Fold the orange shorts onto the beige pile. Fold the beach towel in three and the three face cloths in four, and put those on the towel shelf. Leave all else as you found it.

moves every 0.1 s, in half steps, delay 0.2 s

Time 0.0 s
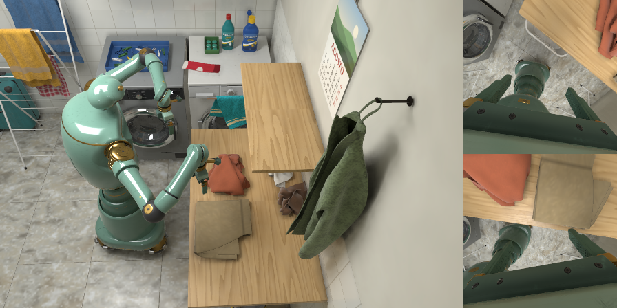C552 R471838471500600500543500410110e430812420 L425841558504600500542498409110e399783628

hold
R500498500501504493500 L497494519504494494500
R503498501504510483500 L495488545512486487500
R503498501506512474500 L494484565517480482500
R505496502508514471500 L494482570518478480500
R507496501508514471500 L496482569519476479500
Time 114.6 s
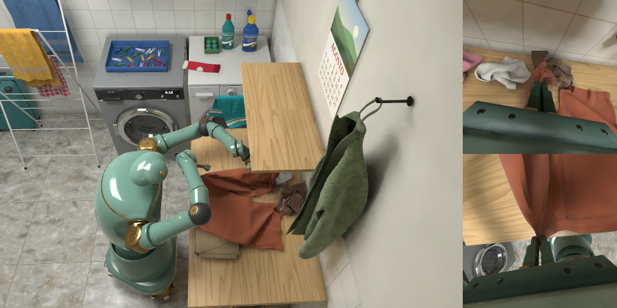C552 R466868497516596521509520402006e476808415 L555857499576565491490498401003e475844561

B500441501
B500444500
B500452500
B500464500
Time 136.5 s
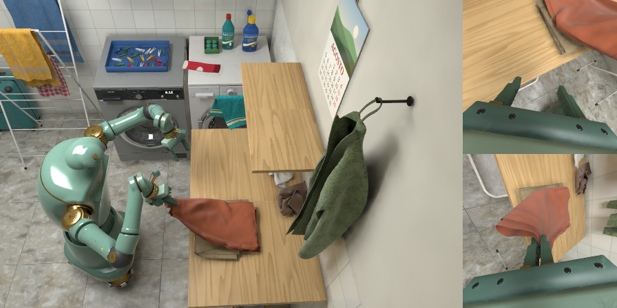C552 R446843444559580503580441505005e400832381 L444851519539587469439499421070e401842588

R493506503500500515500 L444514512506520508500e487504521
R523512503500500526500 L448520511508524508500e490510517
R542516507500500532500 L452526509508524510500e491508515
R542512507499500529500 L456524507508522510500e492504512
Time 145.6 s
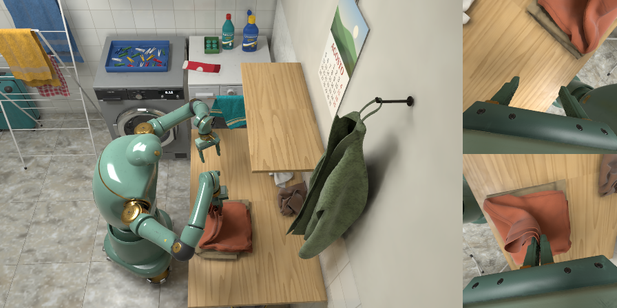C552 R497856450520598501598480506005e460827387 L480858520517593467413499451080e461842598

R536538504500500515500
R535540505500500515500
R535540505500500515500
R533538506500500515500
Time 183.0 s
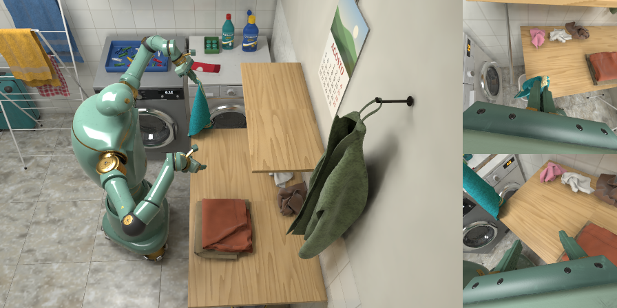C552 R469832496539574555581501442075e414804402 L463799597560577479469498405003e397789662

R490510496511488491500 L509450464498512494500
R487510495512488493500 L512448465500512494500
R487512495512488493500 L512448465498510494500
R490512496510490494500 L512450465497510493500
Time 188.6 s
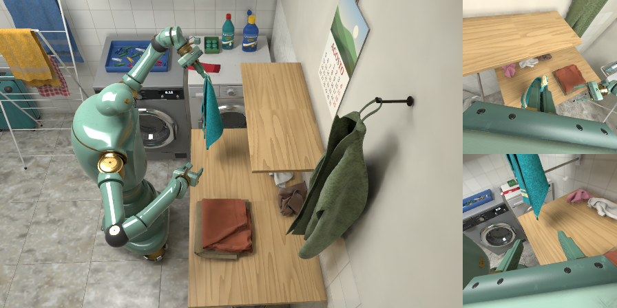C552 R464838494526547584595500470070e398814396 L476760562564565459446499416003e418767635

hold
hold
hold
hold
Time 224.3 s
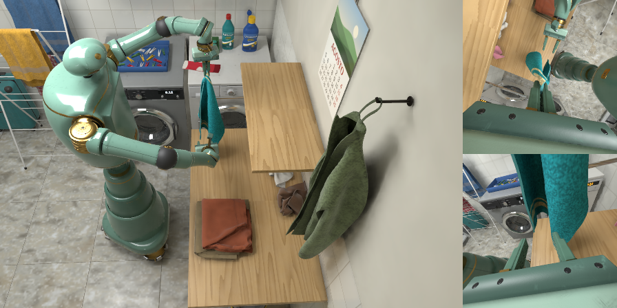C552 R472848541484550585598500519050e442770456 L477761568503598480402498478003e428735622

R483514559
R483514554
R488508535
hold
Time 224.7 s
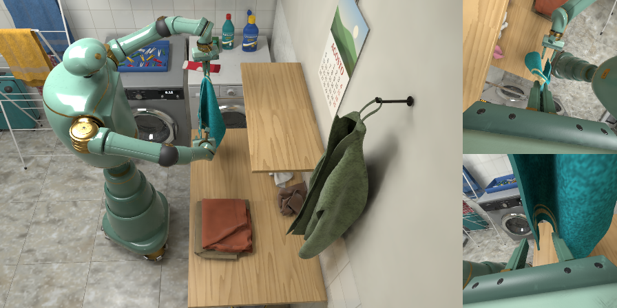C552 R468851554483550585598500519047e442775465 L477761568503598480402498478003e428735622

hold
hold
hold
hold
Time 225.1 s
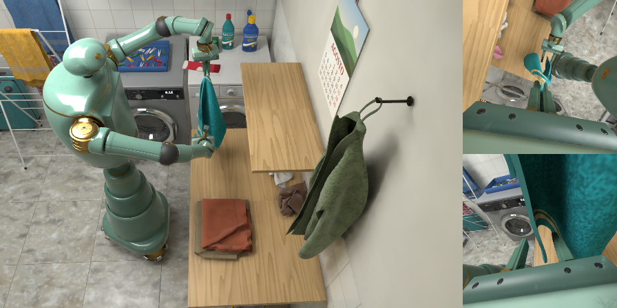C552 R468852556483550585598500519047e442776466 L477761568503598480402498478003e428735622

hold
hold
hold
hold
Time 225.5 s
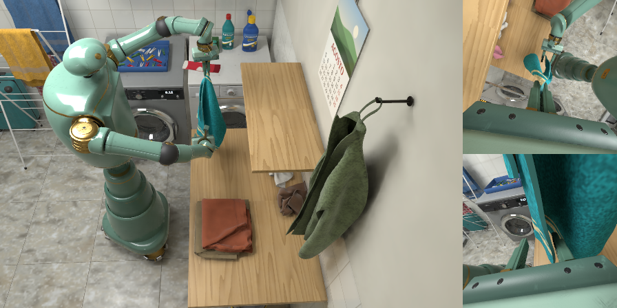C552 R468852556484550585598500519047e442776466 L477761568503598480402498478003e428735622

R500500500500500500485
hold
hold
hold
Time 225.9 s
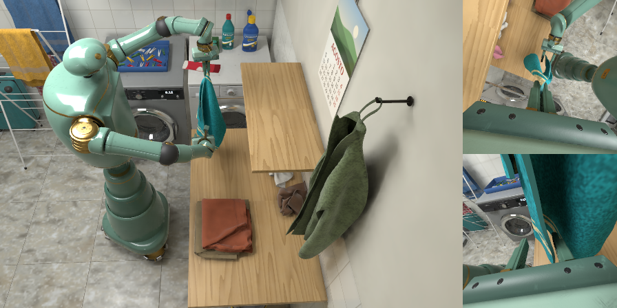C552 R468852556483550585598500519032e442776466 L477761568503598480402498478003e428735622

R498498501502500499483
hold
hold
R499500498500500500485
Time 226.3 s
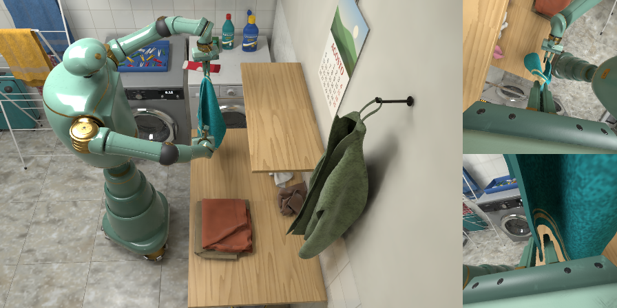C552 R468852556484550585598500519015e442776466 L477761568503598480402498478003e428735622

hold
hold
R498498501
hold
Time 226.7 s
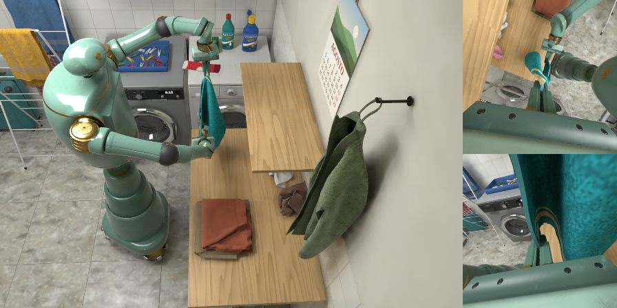C552 R468852556484550585598500519003e442776466 L477761568503598480402498478003e428735622

hold
hold
hold
hold
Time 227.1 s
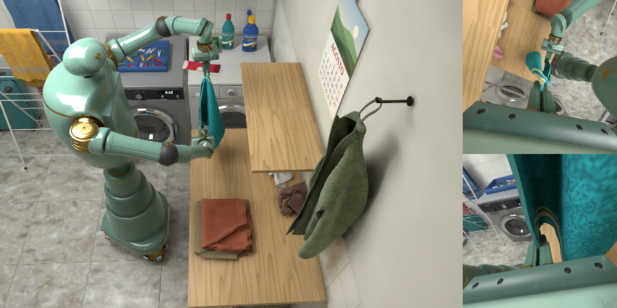C552 R468852556484550585598500519003e442776465 L477761568503598480402498478003e428735622

R500498500
R505496502497504499500
R512490504497508499500
R519480505497516499500
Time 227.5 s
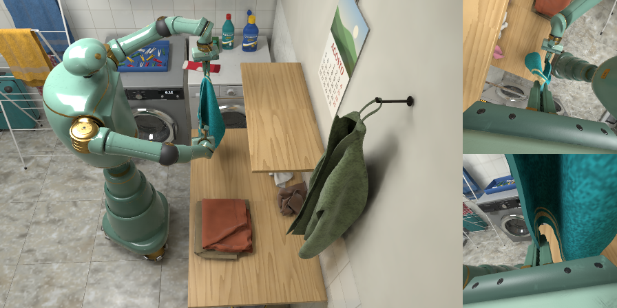C552 R468852556484550585598500519003e442776465 L477761568503598480402498478003e428735622

R530472505496524500500e507466495
R542466502494530500500e507456497
R550462495494534500500e506450493
R553460487494538500500e505452487
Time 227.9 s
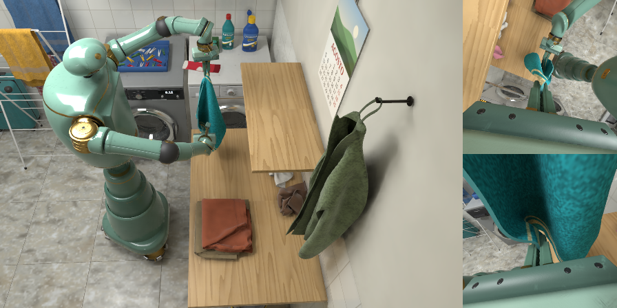C552 R474847557495552585600500506003e443772465 L477761568503598480402498478003e428735622

R551458477492538501500e502448484
R545460468492538501500e501452480
R538464465492534501500e497454477
R527470461492530501500e498468473
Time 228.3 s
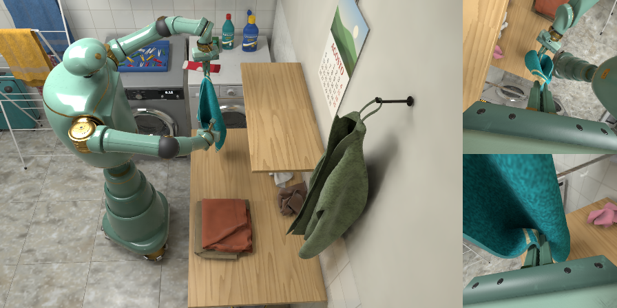C552 R485839554517557581598500479003e444762463 L477761568503598480402498478003e428735622

R519472462494524502500e494474466 L500498500
R511476463494518502500
R502478467495514504500e485526437
R495482472495510504500e480556430
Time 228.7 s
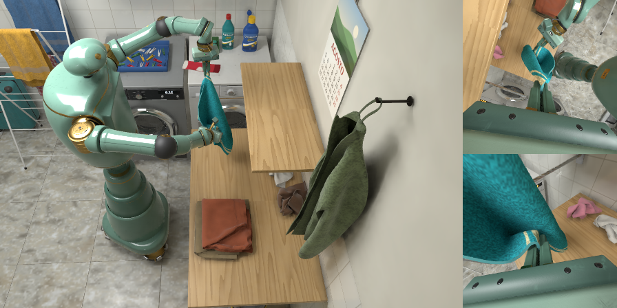C552 R491833546532561572592499460003e443754457 L477761568503598480402498478003e428735622

R492482471497508503500e474568433
R492482469496506502500e471564440
R486480465496504502500e469556446
R475476460494500502500e468544448
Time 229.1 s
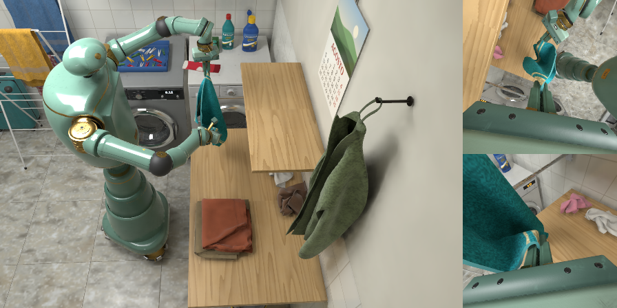C552 R490829540535564568589500454003e440762444 L477761568503598480402498478003e428735622

R464470459493496503500e466532449
R452470457493492505500e467518451
R447470461495488504500e468510455
R452474468494486502500e472508464
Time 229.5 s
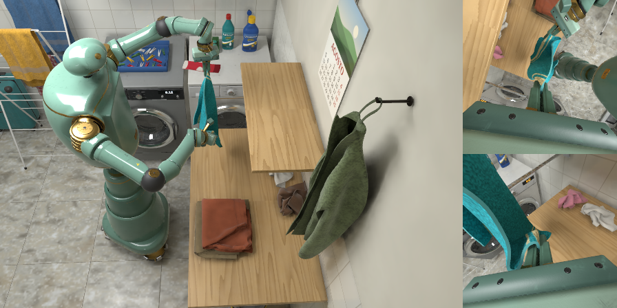C552 R483823530533569565590499456003e431773429 L477761568503598480402498478003e428735622

R464482480496488502500e482504477
R479490491e491500489
Re496502495
hold
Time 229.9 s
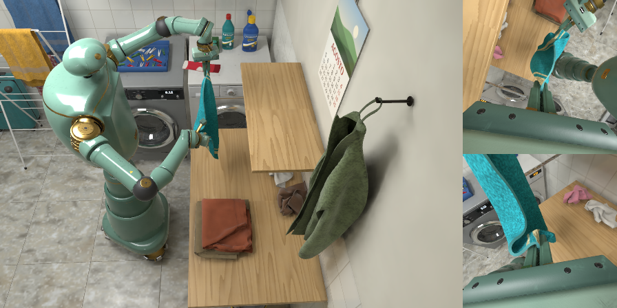C552 R475819524527570566593499463003e427774424 L477761568503598480402498478003e428735622

hold
hold
hold
R515490483498500501500 L511522517492496497500
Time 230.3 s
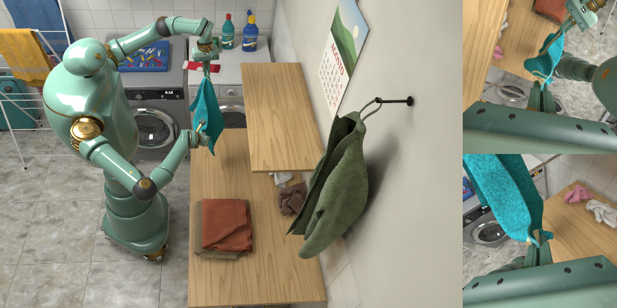C552 R475819524527570566593500463003e426774423 L477761568503598480402498478003e428735622

R529484464496500502500 L522548532485492495500
R536480457 L526560543482488494500
R537482459496500502500 L526556541482488494500
R536482457496500502500 L525554540482488494500
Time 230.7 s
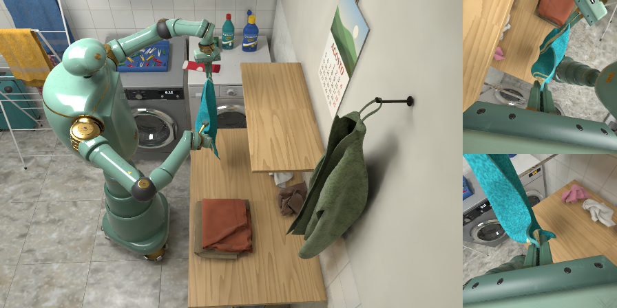C552 R479817519526572565593500463003e426772422 L480768572506596473403499474003e428740626

R537480454496500502500 L527554539482488494500
R537480452496500502500 L527554539482488494500
R537486454496500502500 L529554538484490493500
R535496468494500502500 L527558530487492495500
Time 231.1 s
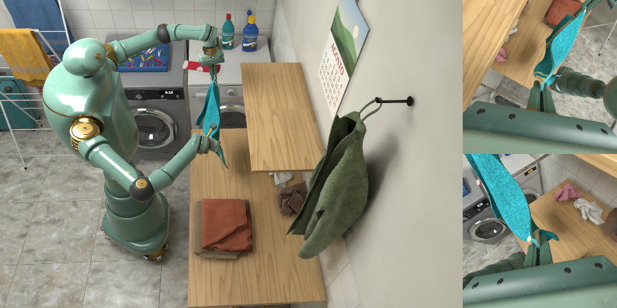C552 R487813510525573563593500463003e425770421 L485780581512592462406499466003e425753635

R534504482493500503500 L526564522487492495500
R532510489492500501500 L526568515489492494500
R531512492492500501500 L527570513489492494500
R531512492493500503500 L527568513490492496500
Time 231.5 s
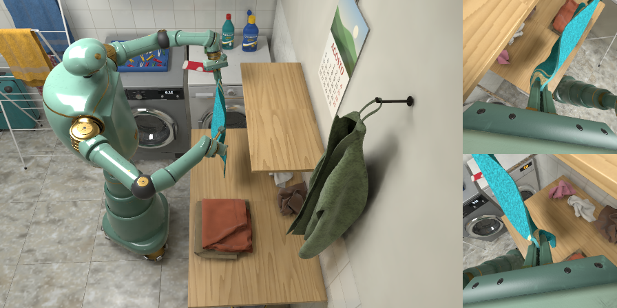C552 R495813504524576560593500463003e427769422 L491793586518587454408498461003e422764639

R531510492493502503500 L523566514490494496500
R532510489493500503500 L523568514489494494500
R530508490493500503500 L523566514491494493500
R519504494 L515540509494494496500
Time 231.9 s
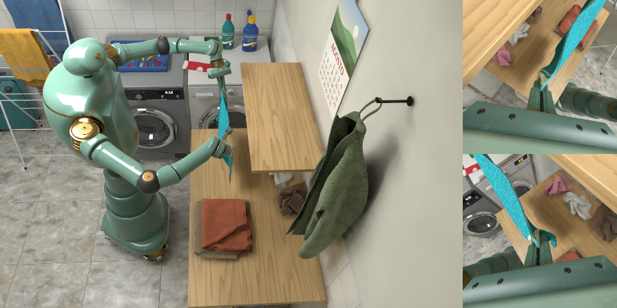C552 R503816502522581555593500463003e432769429 L498810589524582447410498456003e419776639

R506500498497500499500
hold
hold
hold
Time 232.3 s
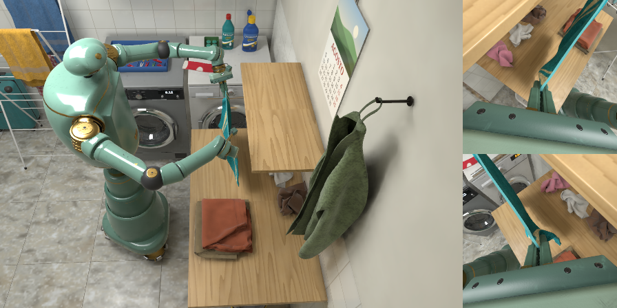C552 R505817501521582553593500463003e433769432 L500816591526580446411498454003e418779638

hold
hold
hold
hold
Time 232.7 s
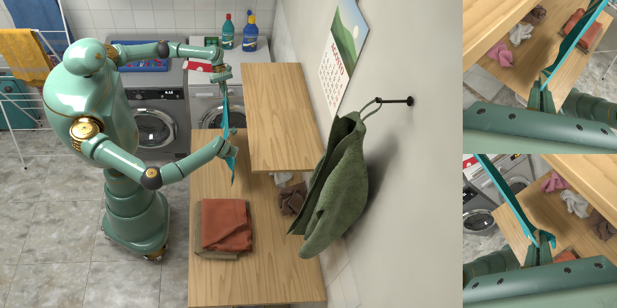C552 R505816501521582553593500463003e433768432 L500816591526580446411499454003e418779639

hold
hold
hold
hold
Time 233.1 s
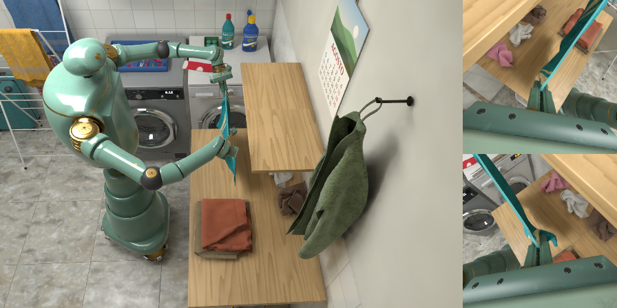C552 R505816501521582553593500463003e433768432 L500815591526580446411499454003e418779638

hold
hold
hold
hold
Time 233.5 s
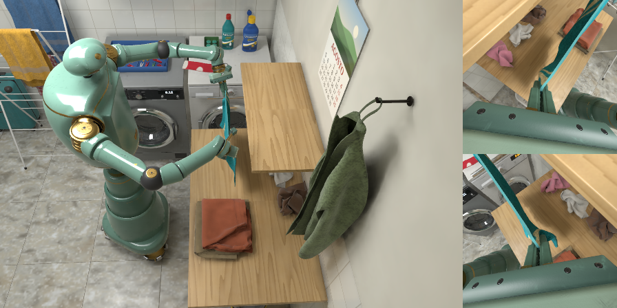C552 R505816501521582553593500463003e433768432 L500815591526580446411499454003e418779638

hold
hold
hold
hold
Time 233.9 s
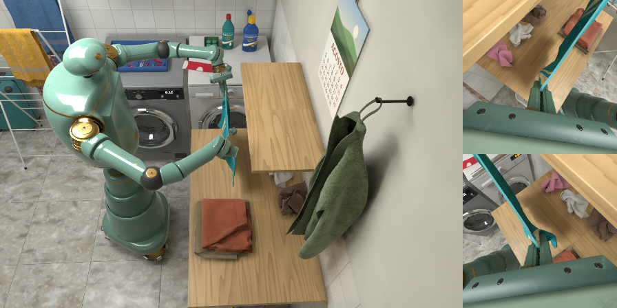C552 R505816501521582553593500463003e433768432 L500815591526580446411499454003e418779638

hold
hold
hold
hold
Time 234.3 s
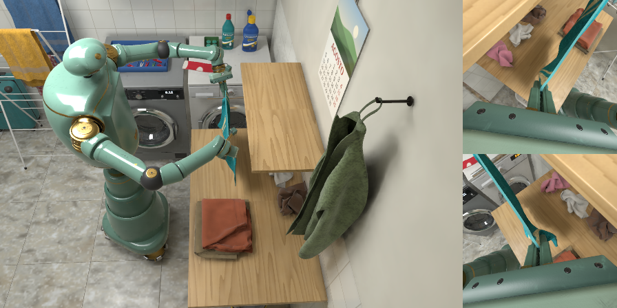C552 R505816501521582553593500463003e433768432 L500815591526580446411499454003e418779638

hold
hold
hold
hold
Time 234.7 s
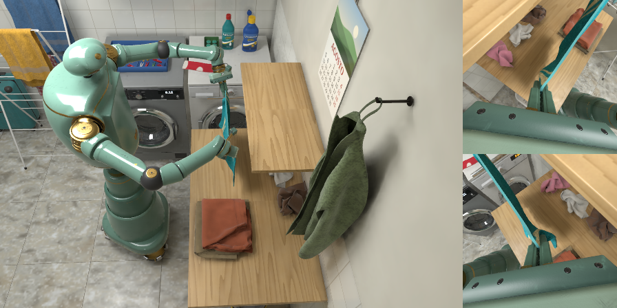C552 R505816501521582553593500463003e433768432 L500815591526580446411499454003e418779638

hold
hold
hold
hold
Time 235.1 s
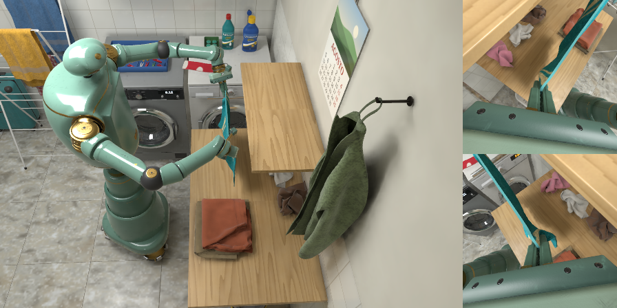C552 R505816501521582553593500463003e433768432 L500815591526580446411499454003e418779638

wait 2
R498502501 L497504499
R496514502e498530501 L497516499e499524498
R496532502e499564503 L497532499e499546498
R497548499e500582504 L497548499e501560497
R502552499e500580504 L500550500e501558497
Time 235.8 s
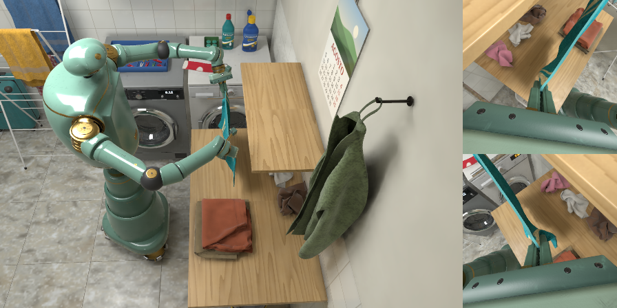C552 R505817501521582553593499463003e433771432 L499817590527580446411499454003e418781638

R500552500e500574506 L500550500e501556497
R498542501e500566504 L499542498e502550499
R497526499e503554501 L497526499e503540503
Re503536501 L498510501e502524504
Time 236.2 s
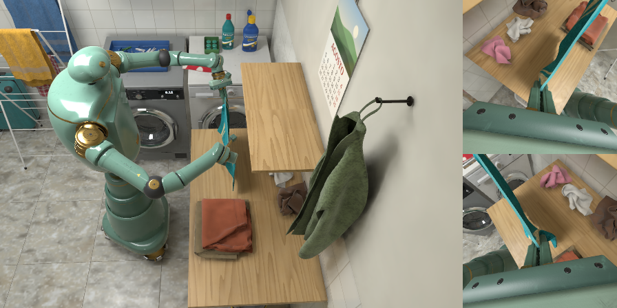C552 R505829501521582553593500463003e433788433 L499828590526580446411498454003e418794638

hold
R498496501500500500500
hold
hold
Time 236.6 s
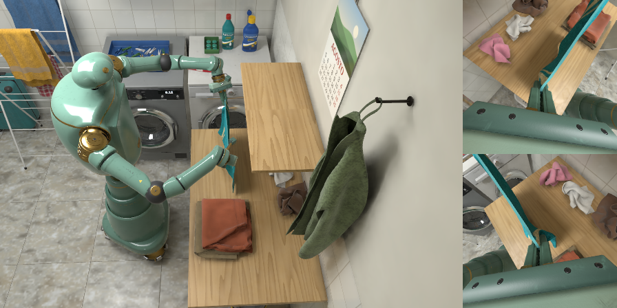C552 R505832501521582553593500463003e433795433 L499831590526580446411499454003e419799638

hold
hold
hold
hold
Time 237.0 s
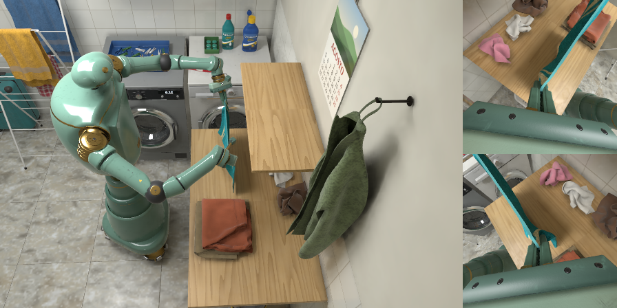C552 R505832501521582553593500463003e433795433 L499831590526580446411499454003e419799638

hold
R504510500494504502500 L504510498511494506500
R510522498487506505500 L508522499522488512500
R512528497483508507500 L510528498528486515500
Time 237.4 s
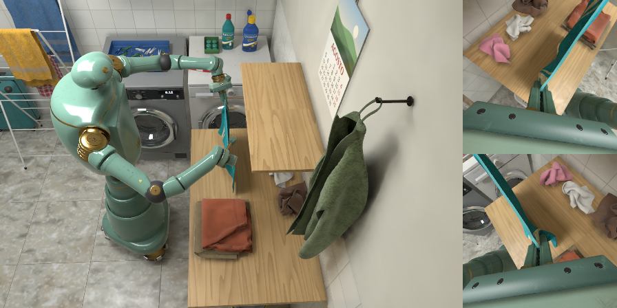C552 R505832501521582553593500463003e433795433 L499831590526580447411498454003e419799638

R507530495485508506500 L506530500528486515500
R485534495489508505500 L487538499520488511500
R465542495491508504500 L465546499514488507500
R455548497493508505500 L452550500511488506500
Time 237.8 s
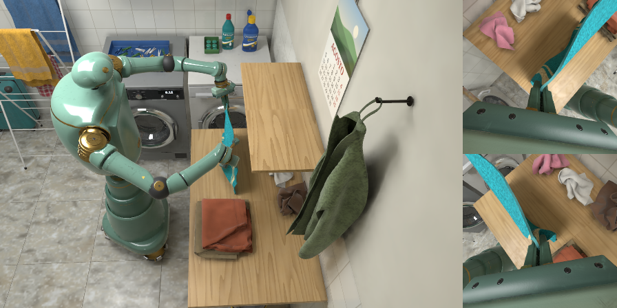C552 R506840500520589542590500457003e435795437 L500839590521592466417498445003e424796632

R452550500495508504500 L452548498510488509500
R455550497495508504500 L455548497508488510500
R455550495493508505500 L458548493508488508500
R452550494493510505500 L454548493509488507500
